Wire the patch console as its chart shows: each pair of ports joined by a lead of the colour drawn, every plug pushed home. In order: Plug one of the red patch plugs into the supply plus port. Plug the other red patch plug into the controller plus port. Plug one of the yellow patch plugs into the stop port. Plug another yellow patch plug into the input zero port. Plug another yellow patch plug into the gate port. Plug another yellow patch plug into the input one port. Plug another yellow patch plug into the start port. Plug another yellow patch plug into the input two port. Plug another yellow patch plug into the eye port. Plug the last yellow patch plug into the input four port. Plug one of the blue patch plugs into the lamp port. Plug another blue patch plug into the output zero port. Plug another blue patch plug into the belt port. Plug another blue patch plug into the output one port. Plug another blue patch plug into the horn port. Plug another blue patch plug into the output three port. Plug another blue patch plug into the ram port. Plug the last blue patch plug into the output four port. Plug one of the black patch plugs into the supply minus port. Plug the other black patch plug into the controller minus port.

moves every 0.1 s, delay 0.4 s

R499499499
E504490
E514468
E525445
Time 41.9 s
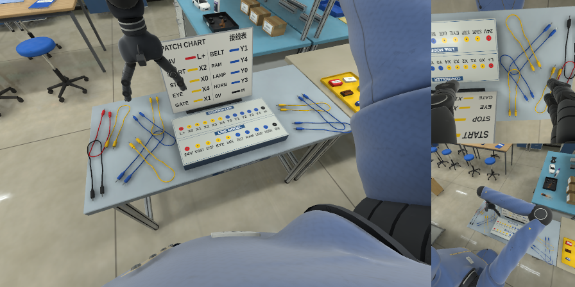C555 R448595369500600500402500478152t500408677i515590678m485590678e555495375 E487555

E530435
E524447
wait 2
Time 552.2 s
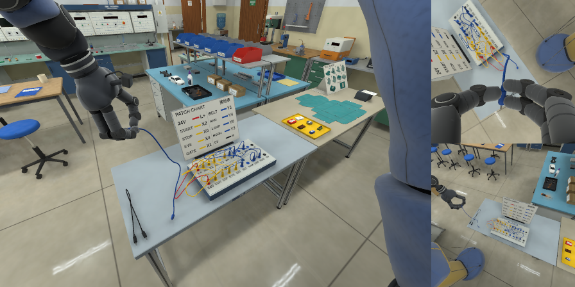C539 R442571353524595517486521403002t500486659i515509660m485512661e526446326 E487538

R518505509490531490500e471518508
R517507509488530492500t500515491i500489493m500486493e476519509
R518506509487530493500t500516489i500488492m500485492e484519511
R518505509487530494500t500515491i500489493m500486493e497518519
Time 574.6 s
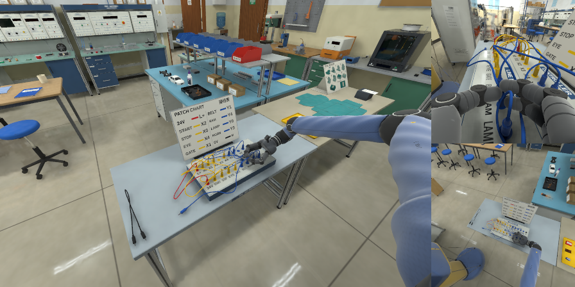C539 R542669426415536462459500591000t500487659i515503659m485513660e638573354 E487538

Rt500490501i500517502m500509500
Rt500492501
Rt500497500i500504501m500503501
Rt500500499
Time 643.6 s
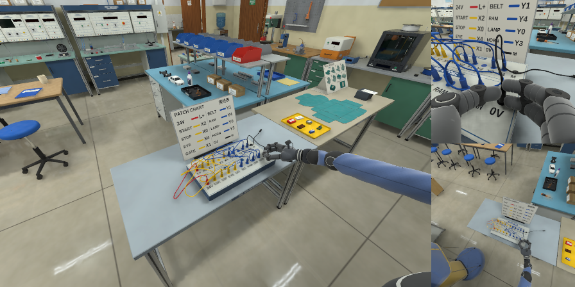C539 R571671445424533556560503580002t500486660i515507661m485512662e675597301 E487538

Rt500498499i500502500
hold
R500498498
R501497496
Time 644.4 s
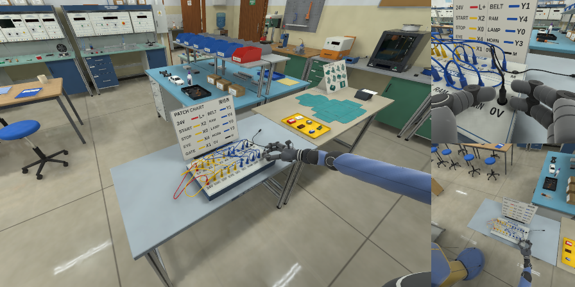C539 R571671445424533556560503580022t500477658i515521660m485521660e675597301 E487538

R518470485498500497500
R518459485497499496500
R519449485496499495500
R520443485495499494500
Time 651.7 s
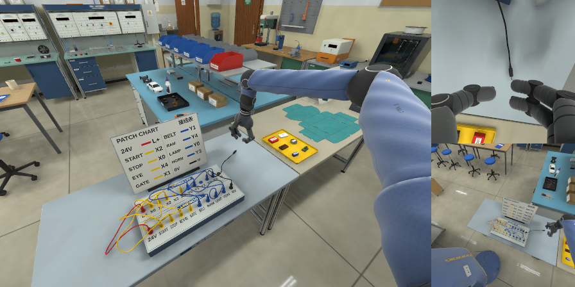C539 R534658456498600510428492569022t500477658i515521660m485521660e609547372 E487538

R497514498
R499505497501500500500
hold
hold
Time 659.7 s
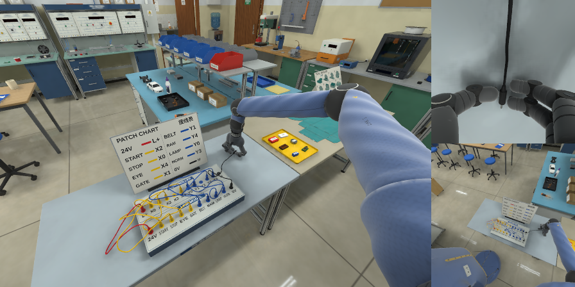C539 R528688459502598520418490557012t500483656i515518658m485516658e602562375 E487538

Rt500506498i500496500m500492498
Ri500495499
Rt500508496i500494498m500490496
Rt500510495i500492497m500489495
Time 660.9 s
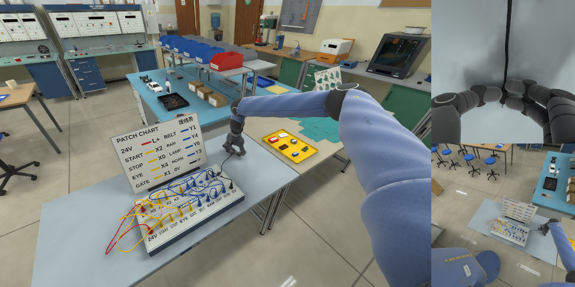C539 R528688459502598520418490557004t500487657i515512659m485515660e602561375 E487538

R499486498t500512493m500487494
R499475498499500501500t500509495i500493497m500489495
R501463495497501502500
R502454493495502503500t500510493i500492496m500489494
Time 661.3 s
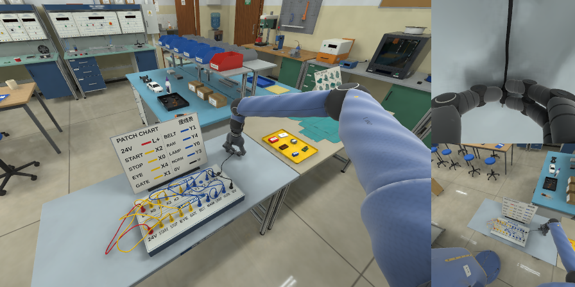C539 R528687459502598520418490557004t500487658i515512659m485515660e602561375 E487538

R501447489492503505500t500511493m500489494e506475497
R500443485489504506500t500512492i500491495m500487493e507474496
R500439485488505508500t500514491m500486493e508477495
R501439484487506509500i500490494
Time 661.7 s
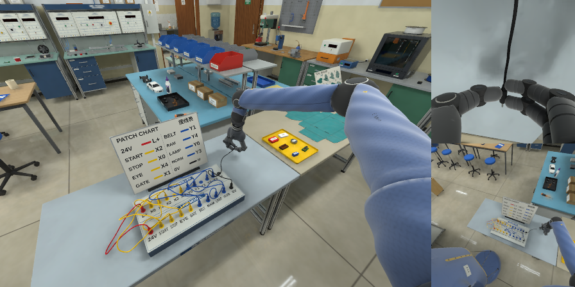C539 R529675458500598518419489558004t500487659i515512660m485514661e605557374 E487538

R502439484487506509500e505474495
R501441484487506510500e502458493
R498444481487506510500e501453491
R495448478487506511500e502460490
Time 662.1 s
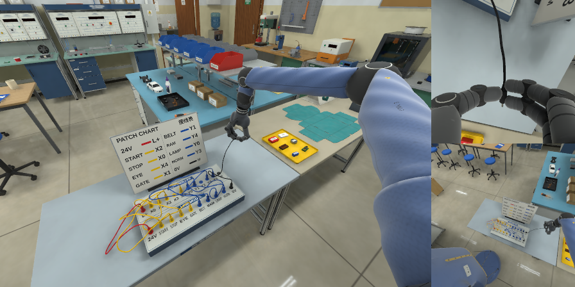C539 R529654452491599506423490563004t500487659i515512660m485514661e610545371 E487538

R487458472487506511500e509479490
R478470466488506512500e515507494
R469483460488506512500
R462492456489506512500
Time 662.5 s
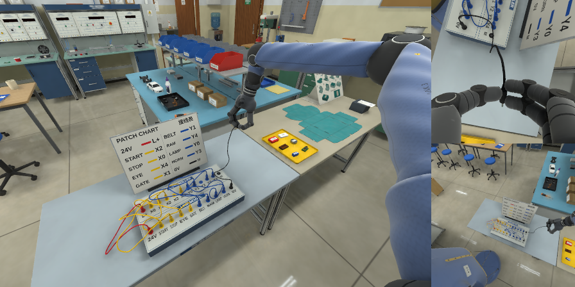C539 R528626444475596488432491573004t500487659i515512660m485514661e614529367 E487538

R459495455489506513500
R460495456489506514500e524534492
R459496455490506514500e523536491
R459497455491506515500e523540489
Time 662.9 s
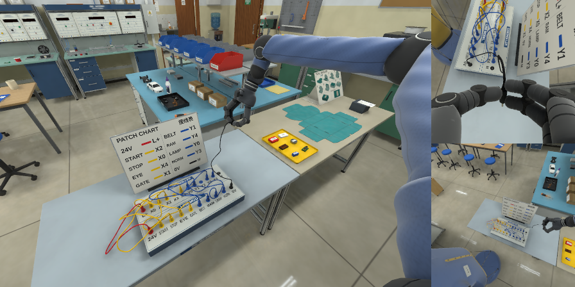C539 R519615431460589477439493579004t500487659i515512660m485514661e622527362 E487538

R460499455491506515500e522542488
R462500457491507515500e522543487
R471506467491507516500
R485514479491507517500
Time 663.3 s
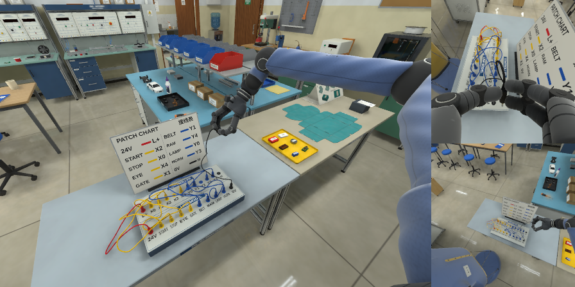C539 R501613412442576470448494585004t500487659i515511660m485514661e631540359 E487538

R503525494492507517500
R518533508493507516500
R529540517493507516500
R533545520494507516500e520537474
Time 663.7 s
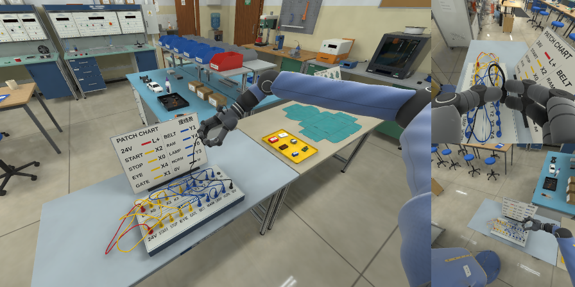C539 R486614395426559468457496590004t500487659i515511660m485514661e640557354 E487538

R531548520495507514500e513535479
R525550517496506512500e505534486
R517549511498504508500e499532491
R511545506499503505500e496528495
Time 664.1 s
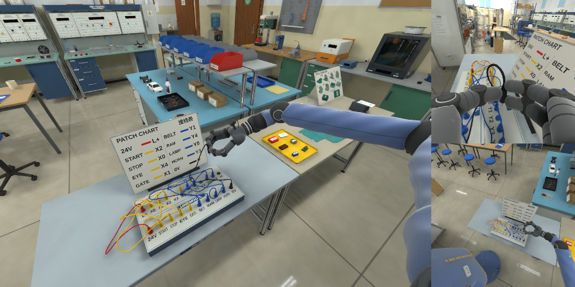C539 R493629399411534471468497595003t500487659i515511660m485514661e649575344 E487538

R504539502e494521498
R500531499t500513492i500491495e492515503
R498520498m500487493
R498512499t500511493i500493496m500489494
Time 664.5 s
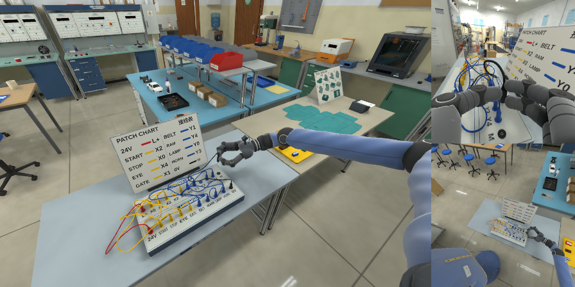C539 R503650405405519476475498597003t500487659i515511660m485514661e652588338 E487538

R499505500
hold
hold
R498502499500501498500
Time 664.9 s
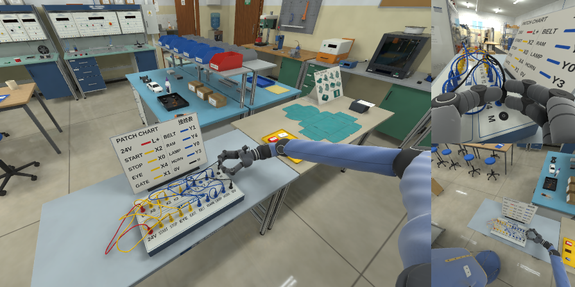C539 R503662406404517477476498597003t500487659i515511660m485514661e649595338 E487538

R497506500500501496500
R497506501500501495500
R497505502500501495500
hold
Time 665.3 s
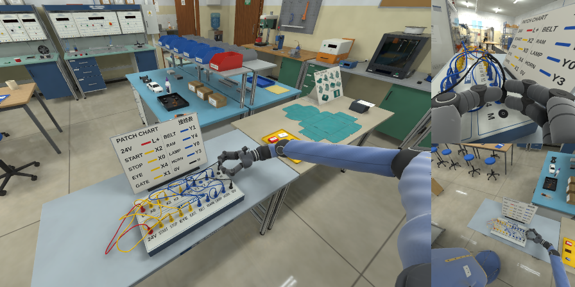C539 R503664406404518477476498597003t500487659i515511660m485514661e649595339 E487538

R499500499
R500499499500500499500
hold
hold
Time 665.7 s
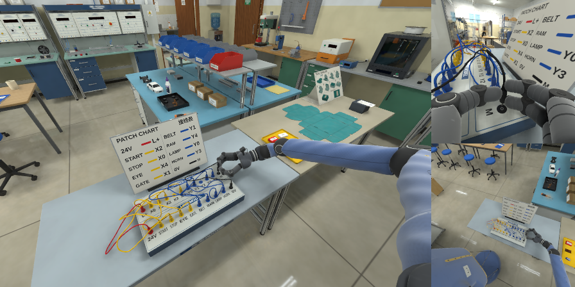C539 R502667407405524478478500597003t500487659i515511660m485514661e648594340 E487538

hold
hold
R499499498
R499499498499500501500
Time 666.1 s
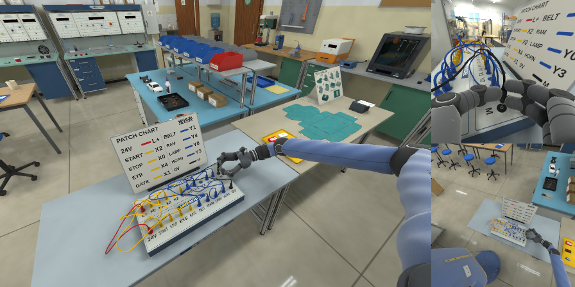C539 R502667407406525478478500598003t500487659i515511660m485514661e648594340 E487538

R499500498
R499502498
R499502498
R499502499
R499502499i500492496m500488494
R499502498t500513492i500491495m500487493
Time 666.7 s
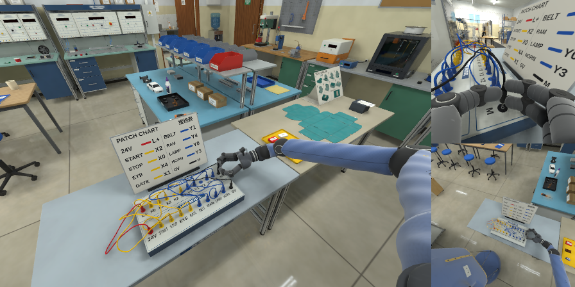C539 R502668407405524478478501597003t500487659i515511660m485514661e648595340 E487538

R499498499t500515490i500490494m500485492
hold
R499497498
hold
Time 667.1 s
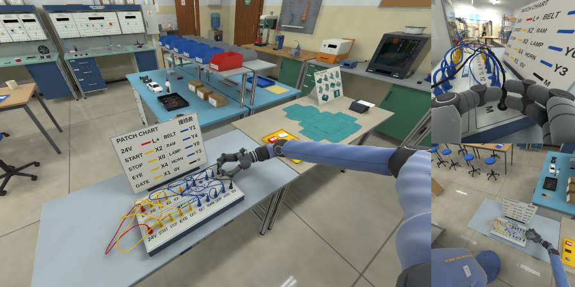C539 R502669407405524478478501598003t500487659i515511660m485514661e648595340 E487538

hold
hold
Rt500512492i500492495m500487493
R499500498t500511493i500493496m500489494
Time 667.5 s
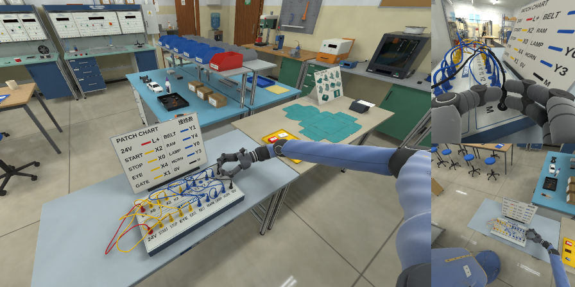C539 R502668407405524478478501598003t500487659i515511660m485514661e648595340 E487538

R499501499
R499502499t500512492i500492495m500487493
R499503498t500514491i500491495m500486493
R500504498t500515490i500490494m500485492
R500505498
R499505498
R499507498
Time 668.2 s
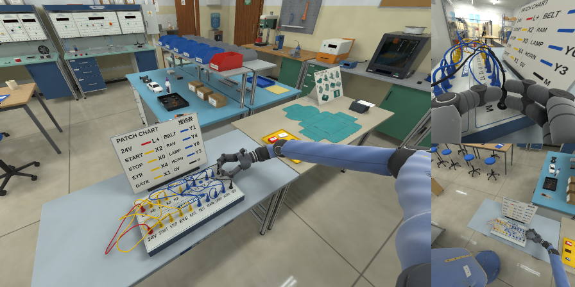C539 R502669407405524478478501597003t500487659i515511660m485514661e647596340 E487538

R499508499
R499509499
R499508498
R499508498
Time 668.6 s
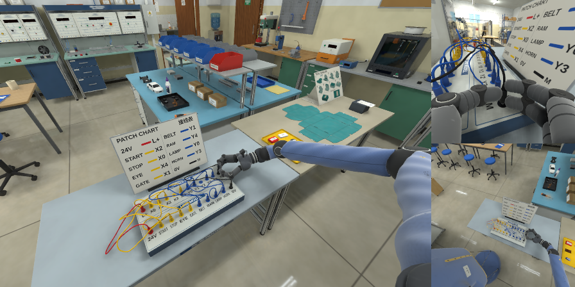C539 R502671407405524478478500597003t500487659i515511660m485514661e647596341 E487538

R499498499
hold
hold
hold
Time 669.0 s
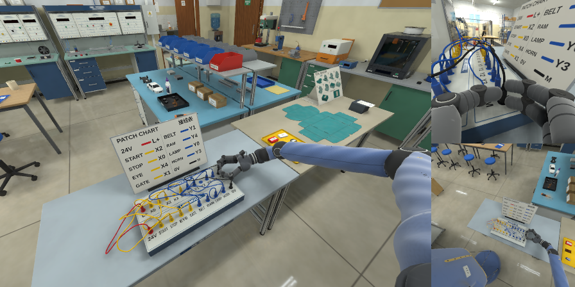C539 R502672408405523478478500597003t500487659i515511660m485514661e646597341 E487538

hold
hold
Rt500514491i500491495m500487493
R499498498t500505495i500498497m500494495
Rt500495499i500506499m500503498
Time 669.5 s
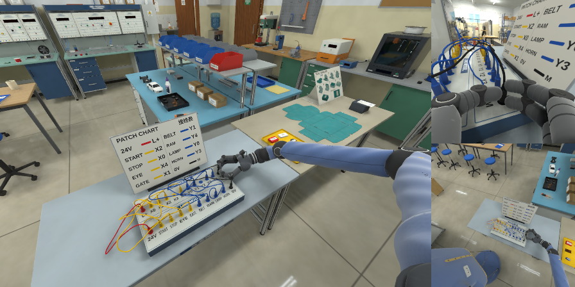C539 R502672407405524478478501598003t500487659i515511660m485514661e647597340 E487538

Rt500490501i500510500m500507499
Rt500489502i500510502m500508500
R500499499t500494500
Ri500502501m500502500
hold
R500498499
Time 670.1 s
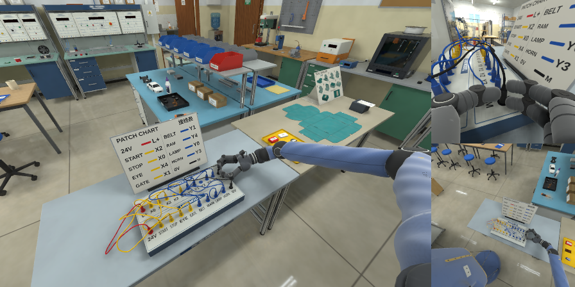C539 R502672407405524478478501597010t500483658i515516659m485516659e647597340 E487538

R503497499
R507495500
R511492502
R515487503500500499500
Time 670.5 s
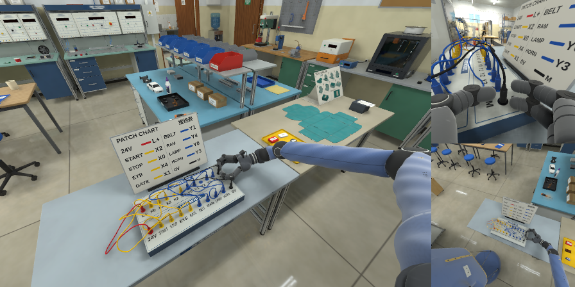C539 R502672407405524478478501597022t500477658i515521660m485522660e647597340 E487538

R519481503501500498500
R522470504501500497500
R523459505501500495500e515470494
R524449505502500493500e516464495
